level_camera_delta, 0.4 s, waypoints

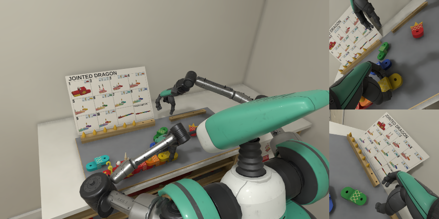R 38 591 947, -2 100 -1, -83 -1 56, 55, tips 15 12 124, 24 82 125, 6 82 126, -10 40 66, -22 39 59. L 52 688 729, 0 100 -1, 45 -1 -89, 36, tips 15 -18 125, 24 -69 125, 6 -69 125, -10 -43 56, -22 -42 51. Base. Camera 726, 3 53 85, 100 -6 0

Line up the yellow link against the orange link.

R500500500500500500499t500499500i500500500m500500500r500500500l500501500 L495475502500500500510t500503500i500493500m500492500r500500503l500501503 B500500500
